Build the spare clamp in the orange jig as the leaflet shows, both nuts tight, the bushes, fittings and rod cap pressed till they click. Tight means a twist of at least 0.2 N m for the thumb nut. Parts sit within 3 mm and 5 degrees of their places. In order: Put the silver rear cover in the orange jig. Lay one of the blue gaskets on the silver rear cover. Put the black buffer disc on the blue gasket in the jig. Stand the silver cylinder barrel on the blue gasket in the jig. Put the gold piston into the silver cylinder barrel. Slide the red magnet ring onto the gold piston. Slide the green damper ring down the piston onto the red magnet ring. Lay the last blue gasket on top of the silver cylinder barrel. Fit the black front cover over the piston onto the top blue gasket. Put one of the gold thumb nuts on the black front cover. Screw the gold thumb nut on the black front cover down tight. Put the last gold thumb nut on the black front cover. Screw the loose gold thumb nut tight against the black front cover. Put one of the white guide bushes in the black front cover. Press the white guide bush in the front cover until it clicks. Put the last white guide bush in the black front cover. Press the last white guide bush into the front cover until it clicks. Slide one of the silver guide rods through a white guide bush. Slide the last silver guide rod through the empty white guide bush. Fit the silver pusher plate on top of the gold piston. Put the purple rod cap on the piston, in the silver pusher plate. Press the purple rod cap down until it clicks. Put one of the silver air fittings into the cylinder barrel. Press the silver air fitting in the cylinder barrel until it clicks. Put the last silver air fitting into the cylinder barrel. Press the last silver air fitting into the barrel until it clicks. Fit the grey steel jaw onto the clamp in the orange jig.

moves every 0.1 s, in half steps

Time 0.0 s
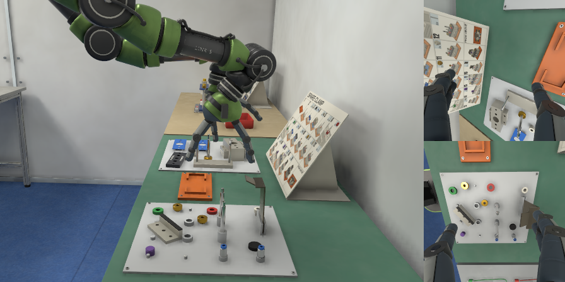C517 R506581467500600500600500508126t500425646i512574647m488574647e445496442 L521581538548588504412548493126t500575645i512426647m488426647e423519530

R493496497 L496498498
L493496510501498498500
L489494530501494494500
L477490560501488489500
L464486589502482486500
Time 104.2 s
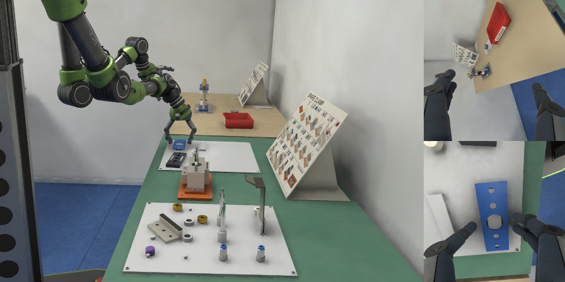C517 R472620630499600500400499501062t500460646i512539647m488539646e421554551 L449571698556550566468587462126t500575645i512426647m488426647e374571610

R500520498
hold
hold
Rt500499500
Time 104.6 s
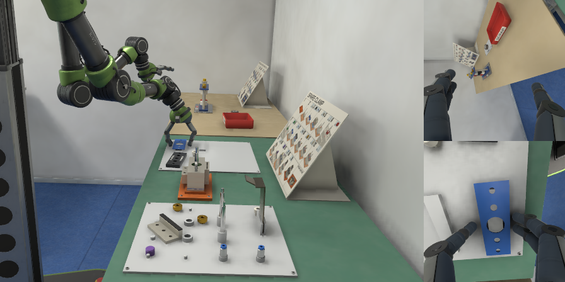C517 R472622630500600500400500501061t500461645i512539646m488539646e421553552 L449571698556550566468587462126t500575645i512426647m488426647e374571610

hold
hold
Rt500505500i500495500m500495500
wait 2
Rt500505500i500495500m500495500
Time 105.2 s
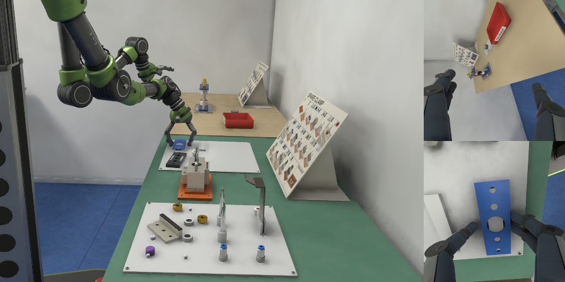C517 R472622630499600500400499501057t500463645i512536646m488536646e421553552 L449571698556550566468587462126t500575645i512426647m488426647e374571610

Rt500505500i500495500m500495500
hold
Rt500505500i500495500m500495500
Rt500505500i500495500m500495500
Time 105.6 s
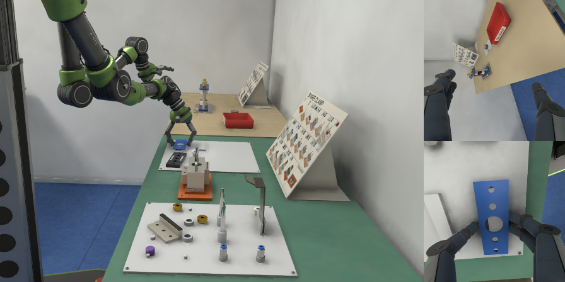C517 R472622630500600500400500501050t500465645i512533646m488532646e421553552 L449571698556550566468587462126t500575645i512426647m488426647e374571610

hold
Rt500501500i500499500m500499500
Rt500504500i500498500m500498500
Rt500508498i500495499m500495499
Rt500510498i500494499m500494499
hold
R499494492i500493499m500493499
R498476488
R502456467
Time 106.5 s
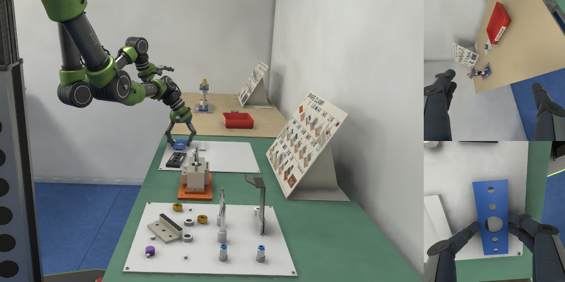C517 R472622630499600500400499501046t500467645i512530646m488530646e421554551 L449572698556550566468587462126t500575645i512426647m488426647e374571610

R509442435
R515440402
R521444380
R523448370
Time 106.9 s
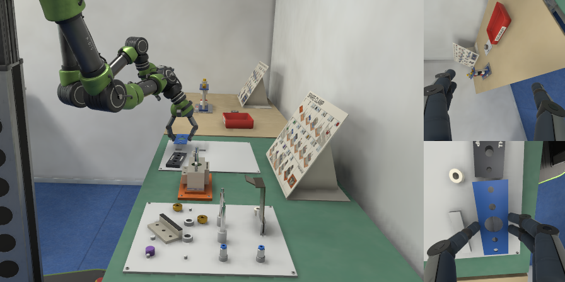C517 R474612617499600500400499501046t500467645i512530646m488530646e419560540 L449571698556550566468587462126t500575645i512426647m488426647e374571610

R524452363
R524454362
R522454364
R522456362
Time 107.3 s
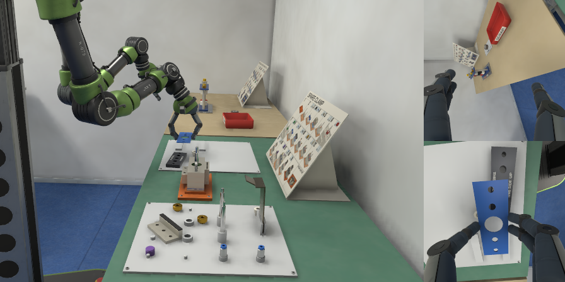C517 R479605596499600501400499501046t500467645i512530646m488530646e415567525 L449571698556550566468587462126t500575645i512426647m488426647e374571610

R522456364
R524456362
R524454363
R524454363
